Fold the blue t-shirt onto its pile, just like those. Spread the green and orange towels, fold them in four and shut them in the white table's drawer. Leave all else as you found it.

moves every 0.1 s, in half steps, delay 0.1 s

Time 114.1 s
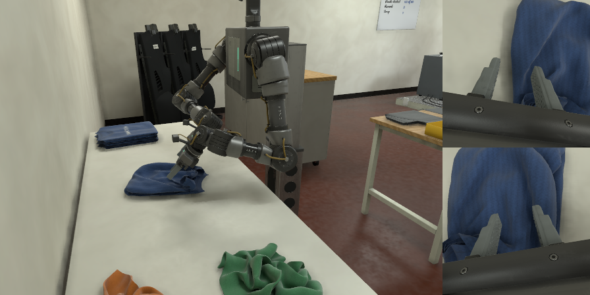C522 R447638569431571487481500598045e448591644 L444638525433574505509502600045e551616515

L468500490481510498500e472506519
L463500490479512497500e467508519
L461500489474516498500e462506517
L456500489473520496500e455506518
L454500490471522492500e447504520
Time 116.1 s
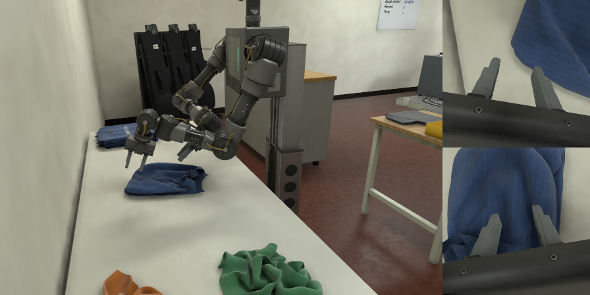C522 R447638569431571487481500598045e448591644 L406633533465593498593535512045e498610536

L493490517497520495500
L496494513498514496500e489494501
hold
hold
L500500500
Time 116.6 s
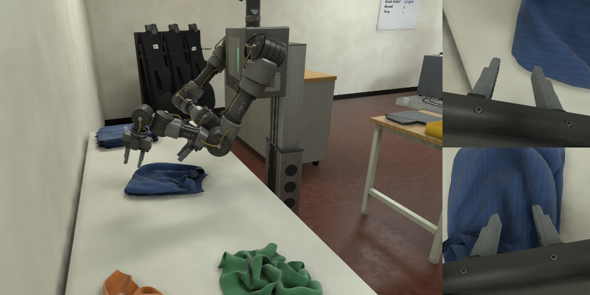C522 R447638569431571487481500598045e448591644 L404631537469595501595531496045e494607538

hold
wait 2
R499498498
R495496496503498501500
R492494493506494499500
R490490489510492497500
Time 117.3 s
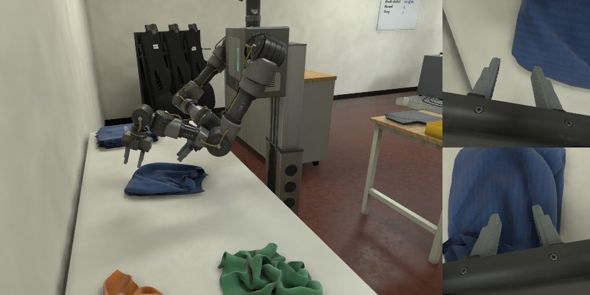C522 R447638568431571487480499598045e448591643 L404631537469595501595531496045e494607538

R486488489513490498500e505504497
R482484487513488498500e504502495
R477482485514486497500e507504496
R472482485518484495500e510508497
R466480486521482496500e512510496
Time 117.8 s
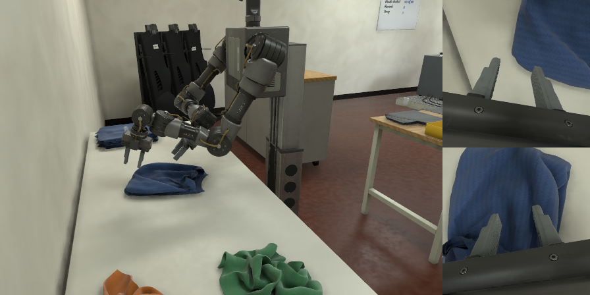C522 R442634565434574489470488595045e450592643 L404631537469595501595531496045e494607538

R463478490522480495500e512510496
R460480491521478494500e512510496
R457482495521476494500e511510499
R453482501523474493500e512510501
R453484508523472493500e513510500
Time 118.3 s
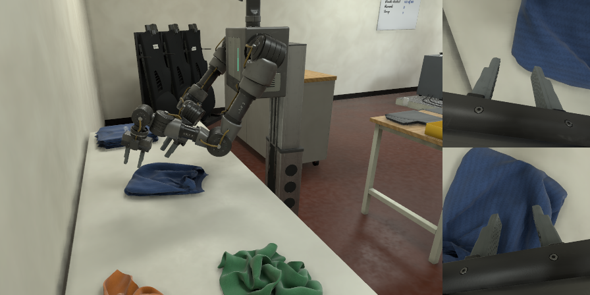C522 R431629562441580492451472583045e454595643 L404631537469595501595531496045e494608538

R450488512522472491500e512510501
R450492516522472491500e513510500
R450494521521470492500e512510501
R453498526520470490500e513510503
R455502530518472491500e513510503
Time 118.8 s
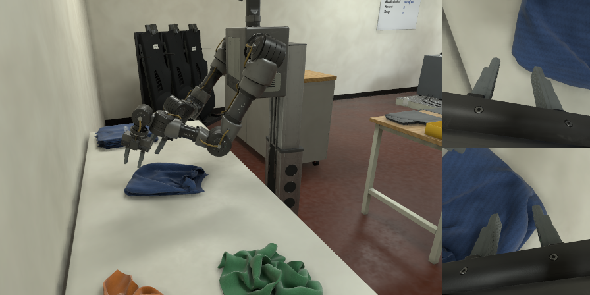C522 R418627566450587494429464560045e458598643 L404631537469595501595531496045e494607538

R460506532516472492500e513508503
R464508534516472492500e511508503
R472510537518470491500e509508504
R480510540520468490500e507508505
R486512539520470490500e505506506
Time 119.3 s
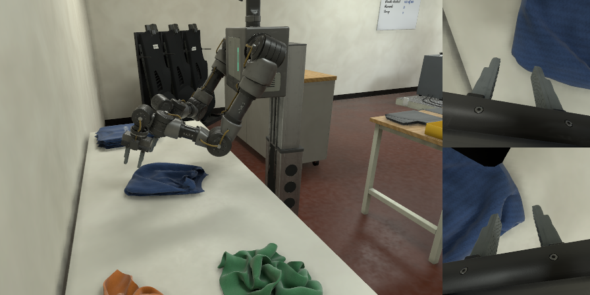C522 R409628574459591495414463536045e461601643 L404631537469595501595531496045e494607538

R490512537520472490500
R493510530516474492500
R495506525512478492500
R498504519508486494500
R499502512507492496500
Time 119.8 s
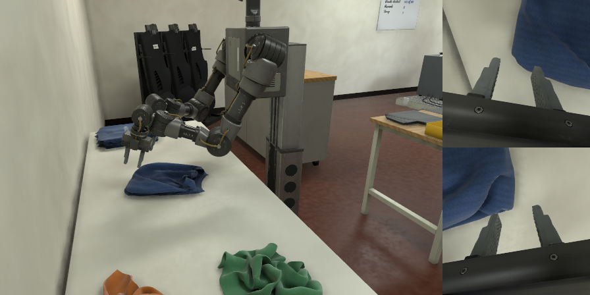C522 R406631584468595500405468507045e463603645 L404631537469595501595531496045e494608538

R500502504
hold
hold
hold
R500526491501502497509 L497528504505502497509
R499548485504506494500 L496552506511502495500
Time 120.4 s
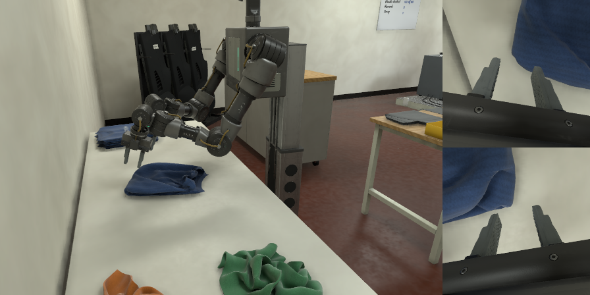C522 R406632585469595502405469504045e463603645 L404631537469595501595531496045e494608538

R501540488 L498542505
R499514494502502499500e508502494 L500516500504500498500
Re511506499 L500500500
R501498502
Re509504495
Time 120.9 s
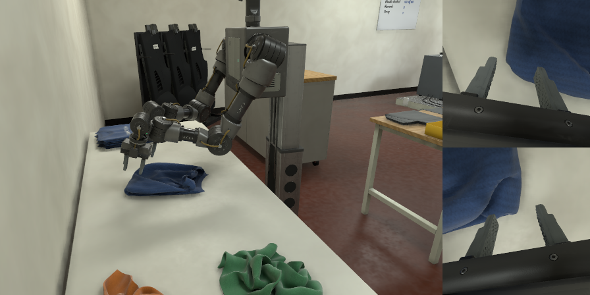C522 R406639582472596505404472506054e466603641 L404639538472596507596528497054e494607541

hold
Re509502491
R501504497500500500508 L500506500500500500508
R500528491503504496500 L501528502505502497500
R497552486505508493500 L497550504510502493500
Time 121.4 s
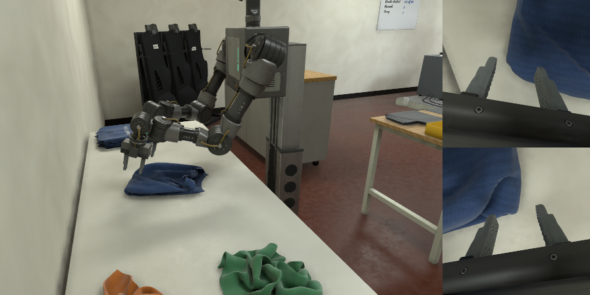C522 R406639582472596505404472506058e468604640 L404639538472596506596528497054e494607541

R495552489503506489500 L495550503508500489500
R495538496500502487500 L494538501502500486500
R496528500496500484500 L496530500499500485500
R497528504496500484500 L496526500499500485500
R494528501499500485500 L496526502499500485500
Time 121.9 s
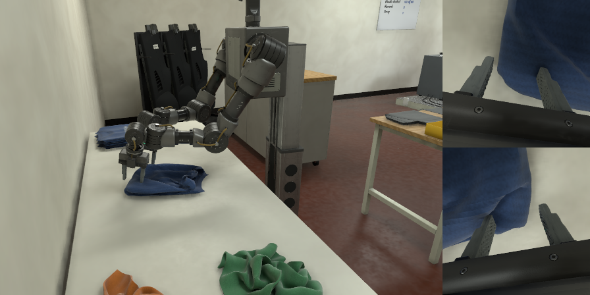C522 R405650580482598507402482509062e466601635 L402650539482598511598518497062e489605542

R491528500499500485500 L496526500499500485500
R493522499498500487500 L496522500500500487500
R498518501499500489500 L496518500501500488500
R501514502499500489500 L498512501499500489500
R500514500499500489500 L498510501499500489500
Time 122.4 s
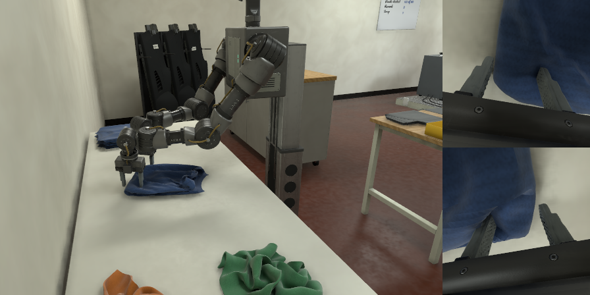C522 R404657580495600506401495510062e464597630 L401657539495599511600505497062e482599540

R498514501499500489500 L498512501499500489500
R498512501499500489500 L496512500499500489500
R500508500 L498508501
hold
hold
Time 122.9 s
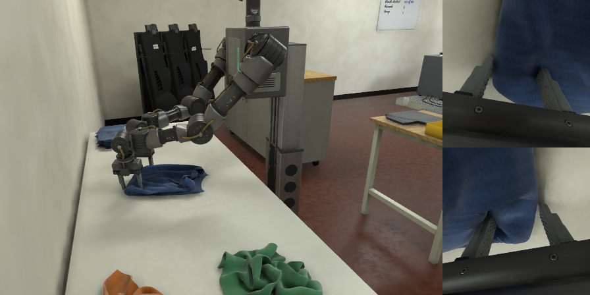C522 R404660581504600505401504510062e461594627 L401659539504599510600496497062e476594539

hold
hold
R497502499500500500492 L499502498500500500492
R498502501500500500490 L500502500500500500490
R500502500501500502491
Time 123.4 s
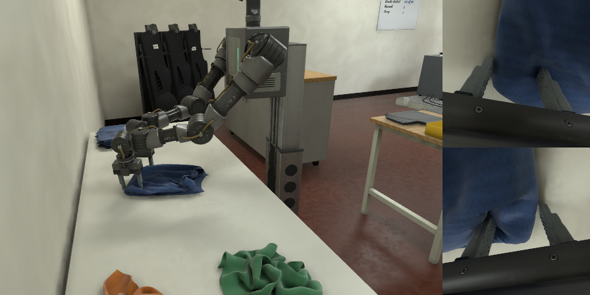C522 R404660580504600505401504510059e460594626 L401659539504599510600496497062e476594539

R500502500501500502490
L500502500501500502490
R498502501498500501496 L499502498501500502490
L499502498500500500496
R498504501500500500492 L499502498500500500490
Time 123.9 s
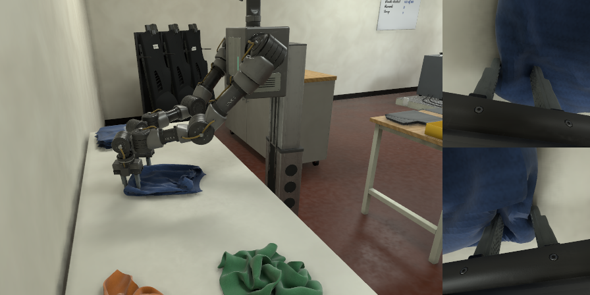C522 R404660580504600505401503509039e461594627 L401659539503599510600497497042e476595539

hold
R498504501501500502495 L498502501500500500494
hold
R500504500500500500493 L500502500501500502493
R500504500500500500500
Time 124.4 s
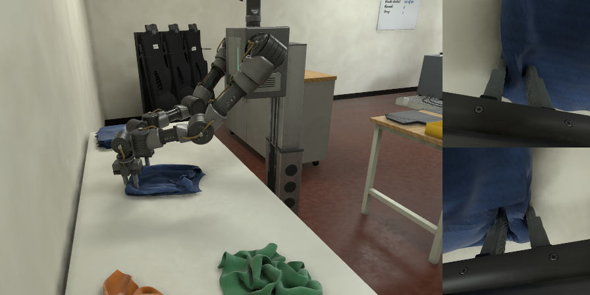C522 R403660580503600505400503509027e461594627 L401659539503599510600497497027e476595539

R499506503501500502493 L500504500500500500494
R499506503
R498506501500500500493 L500504500500500500493
R500506500
R501508502500500500494 L501506502500500500496
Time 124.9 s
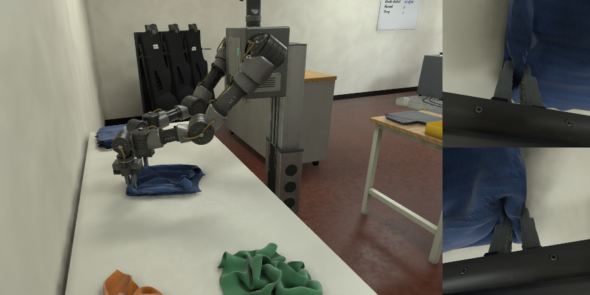C522 R403659580503600505400502509013e461594627 L401659539502599511600498497011e476595539

hold
R501508502502500499495
R500508500502500499495
hold
L500506500
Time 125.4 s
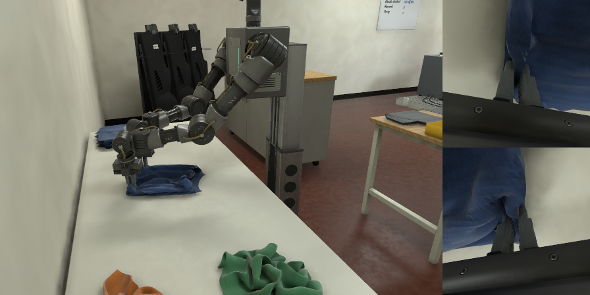C522 R403659580503600505400502509008e461594627 L401659539502599511600498497008e476595539

R501508502
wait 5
Le502502490
hold
R501504502502500504500 L499502498499500503500e505504488
R499490503501500511500 L499490498501500511500
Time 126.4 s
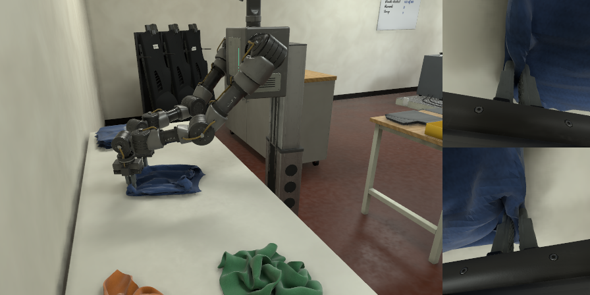C522 R403659580503600505400502509008e461594627 L401659539502599510600498497008e476595538

R499478503502502517500 L499478498502500517500
R501468502502502521500 L501468502502500521500
R501462502503500523500 L501462502500500522500
R501458502502500521500 L501460502500500522500
R498456501502500521500 L498456501500500522500
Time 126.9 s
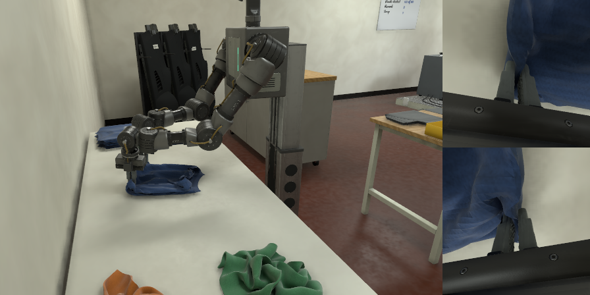C522 R403653581487599506401487509008e465599632 L401653539487599511599513497007e485602539

R500454500502500521500 L500454500502500521500
R500454500502500521500 L502452499502500521500
R500454500502500521500 L502452499500500522500
R500460500503500519500 L501460497499500521500
R501476502504500512500 L500476500
